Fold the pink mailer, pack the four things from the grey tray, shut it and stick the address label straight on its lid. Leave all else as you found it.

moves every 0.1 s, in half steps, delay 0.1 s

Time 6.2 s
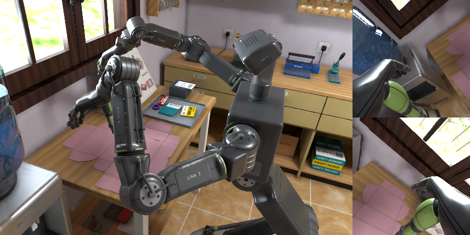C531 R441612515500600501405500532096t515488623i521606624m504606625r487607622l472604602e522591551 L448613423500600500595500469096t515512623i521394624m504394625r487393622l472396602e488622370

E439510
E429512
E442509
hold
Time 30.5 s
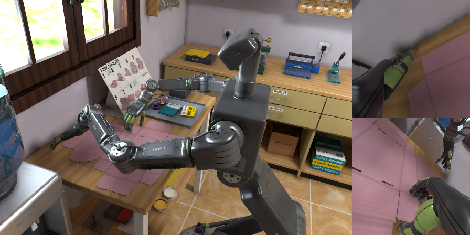C531 R456699556485599493447485417070t515505624i521589626m504589625r488590622l472590609e547651593 L397694500500600500599500487028t561398574i526358599m504352608r482362605l460383590e466648433

Lt503503503i498541514m501532513r502520509l502507505
Lt503505505i497550504m501551507r503542509l505528512
Li498539495m501548496r503548499l507542506
Lt503504502m500527493r502536492l506539496
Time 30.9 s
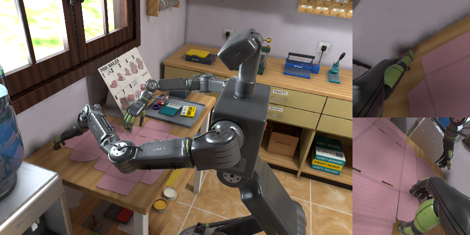C531 R456699556485599493447485417069t515505624i521589626m504589625r488590622l472590609e547651593 L397694500500600500599500487000t562401578i523407610m505397619r485396614l464400598e466648433

Li500507497
Lt502502501i500503498m500504498
Ll501502498
L501502497500498500500
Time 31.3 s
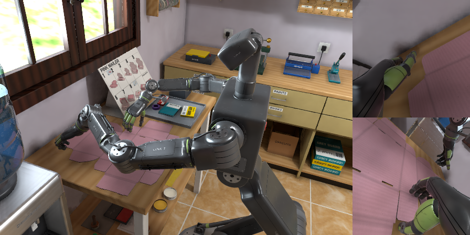C531 R456699556485599493447486417069t515505625i521589626m504589625r488590622l472590609e547651593 L397694500500600500599500487000t564404579i523419605m505415612r487421606l468430592e466648433

L504510499500494500500e500498506
Rt500499500e498496501 L506518500500488500500
L505524503501482502500
L505528503503482501500
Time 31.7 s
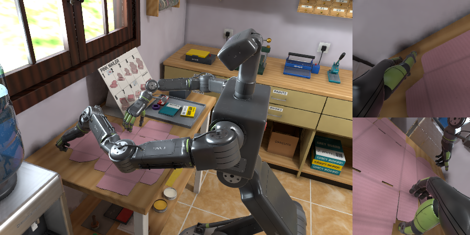C531 R456699556485599493447486417070t515505625i521589626m504589625r488590622l472590609e547650593 L398697500499600500600501494000t564404579i523420605m505416612r487421606l469431591e467648434

R503502497 L506526498500488500500
R504502494 L506518498
R508502493 L504514499
R508502491 L506508498
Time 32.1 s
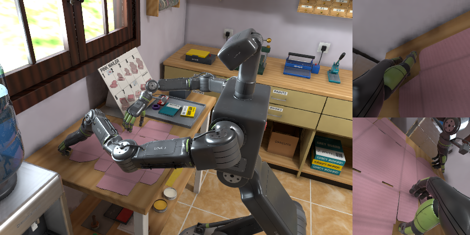C531 R456699555484599493447486417070t514504624i521589626m504589625r488590622l472590609e547650594 L398702501499600500600501501000t564404579i523420605m505416612r487421606l469431591e468650437

R507502489 L508502497
R507502489500500500500t503500500 L509498497
R506502492t504501500 L509498497
R505502490 L509498495
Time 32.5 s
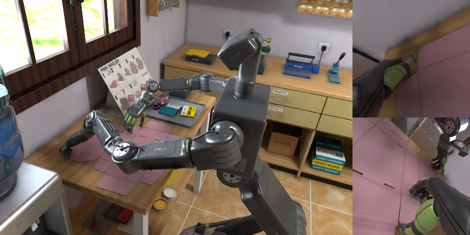C531 R457699554484599493447486416071t513503624i521589626m504589625r488590622l472590609e547650594 L400703501499600500600501501000t564404579i523420605m505416612r487421606l469431591e468651437

R508502485t504502500 L507498489
R510502480 L509498482
R511502477t504503501 L509498478
R513502475t505503501 L511498475
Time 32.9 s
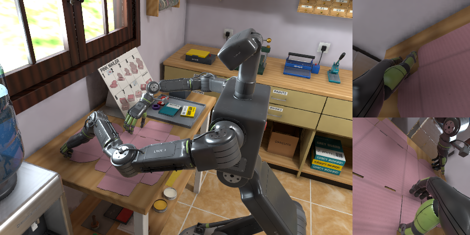C531 R458699551484599493447486416071t513503624i521589626m504589625r488590622l472590609e548650594 L401703499499600500600501501000t564404579i523420605m505416612r487421606l469431591e468652434

R513504470 L511498475
R514504466 L512496473
R515502463498502501500 L513496468502502499500
R517502463t505504501 L514496466
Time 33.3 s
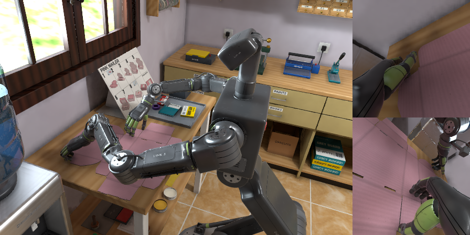C531 R460699546484599494447486416071t514503624i521589626m504589625r488590622l472590609e549650594 L404703493499600500600501501000t564404579i523420605m505416612r487421606l469431591e468654427

R518502460 L513496464
R519502458t505504500 L515496463
R521502455 L517498463
R521502455498502501500 L517500463500502500500
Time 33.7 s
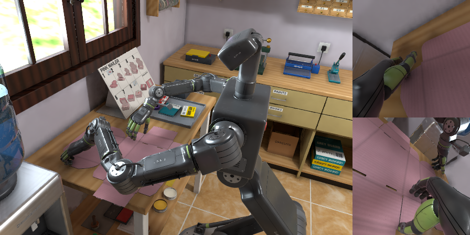C531 R464699538484599494446486417070t516505625i521589626m504589625r488590622l472590609e549650594 L407703486499600500600501500000t564404579i523420605m505416612r487421606l469431591e468656418

R521502455 L518500460
R521502455t502502500 L518500458e504496456
R523502454 L518498458
R523500454498502501500 L516498459499502498500
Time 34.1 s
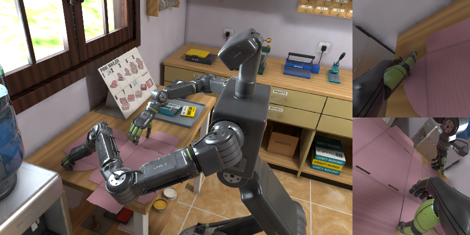C531 R467699529484598494446486417069t517506624i521589626m504589625r488590622l472590609e549651594 L410703477499600500600501499000t564404579i523420605m505416612r487421606l469431591e469656408

R521500457t502501501e492502496 L516500461
R521500457t501501501 L515498463
R519502458t501501501 L515500463
R520502459499502498500t501501500 L514498466500502500500
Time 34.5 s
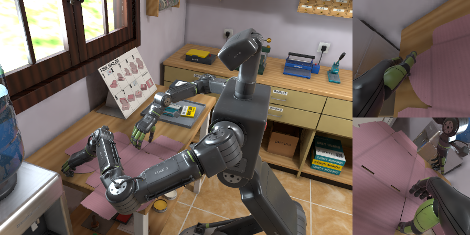C531 R472699520483598494445485418069t516505625i521589626m504589625r488590622l472590609e548651593 L413703469499600500600501498000t564404579i523420605m505416612r487421606l469431591e471656399

R520502464 L513496468
R516502467 L511498471
R515502470498502501500 L512500473
R513502470 L513498477
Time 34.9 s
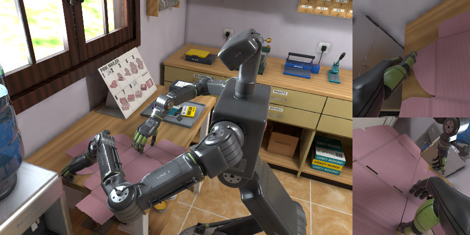C531 R475699513484599494444486418070t515504624i521589626m504589625r488590622l472590609e546653592 L416703463499600500600501497000t564404579i523420605m505416612r487421606l469431591e474656392

R512502473 L509496478
R511502475t503502500 L508498480500502500500
R510504480 L507500483
R508504485t504502500 L506500487
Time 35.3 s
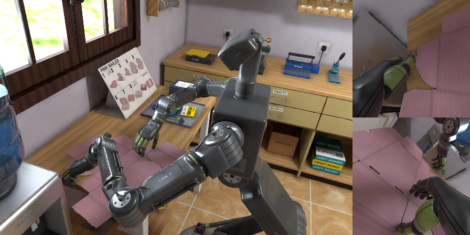C531 R476699508484599494444486419070t514504624i521589626m504589625r488590622l472590609e544655590 L418703458499600500600501497000t564404579i523420605m505416612r487421606l469431591e476655387

hold
hold
hold
R504502499
Rt505503501
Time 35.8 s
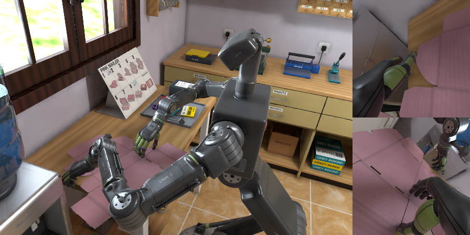C531 R477699507484599494444486419070t514504624i521589626m504589625r488590622l472590609e543656589 L418703457499600500600501497000t564404579i523420605m505416612r487421606l469431591e476655386

R504504499 L506496504
L510494511
L516494518
L519496519
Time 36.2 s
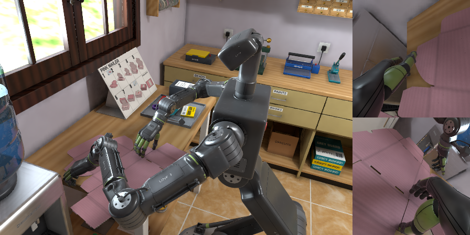C531 R477699507484599494444486418070t515504625i521589626m504589625r488590622l472590609e543656589 L419703459499600500600501496000t564404579i523420605m505416612r487421606l469431591e476655386

L520500516
L518500517
Rt505502500 L516502516
L515504512
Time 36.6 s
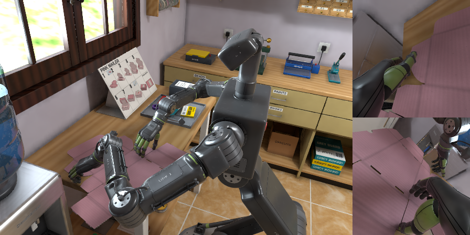C531 R477699507484599494444486418070t515505625i521589626m504589625r488590622l472590609e543656589 L423703463499600500600501497000t564404579i523420605m505416612r487421606l469431591e476657388

L513504506
L511502502
L513500500e499494498
L514498497
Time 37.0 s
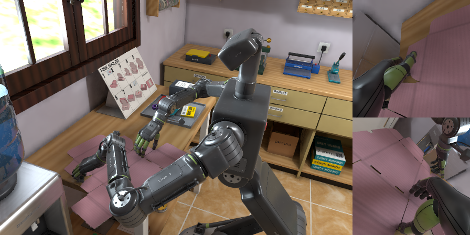C531 R477699507484599494444486418070t515505624i521589626m504589625r488590622l472590609e543656589 L425704464499600500600501497000t564404579i523420605m505416611r487421606l469431591e476658389

L511498494
L508498493
Rt504501501 L508498493
L509498490
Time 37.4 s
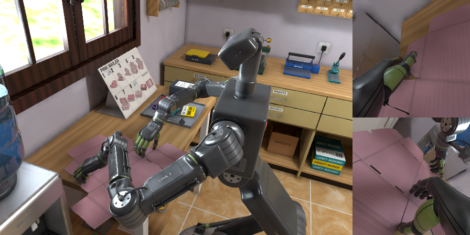C531 R477699507484599494444486418070t515505624i521589626m504589625r488590622l472590609e543656589 L427704463499600500600501497000t564404579i523420605m505416612r487421606l469431591e476657388

R505506496 L513498487m500500499
Rt504501500 L514498485
R505506496 L516498480
L520498478
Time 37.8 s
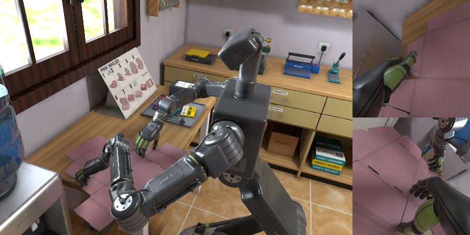C531 R477699507484599494444486418070t515504625i521589626m504589625r488590622l472590609e543656589 L430704460499600500600501497000t564404579i523420605m505416611r487421606l469431591e477657385

R505504496 L522498478
R505504496 L522498478
L523498475
R505504496 L525500475
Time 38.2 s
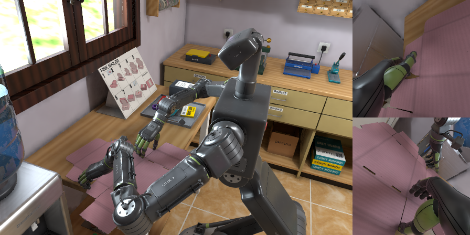C531 R477699506484599494444486418070t515504624i521589626m504589625r488590622l472590609e543656589 L434704455499600500600501497000t564404579i523420605m505416611r487421606l469431591e480656380

L526500477
R503504495 L528498476
R503504495 L527496478
R503504495 L525498479
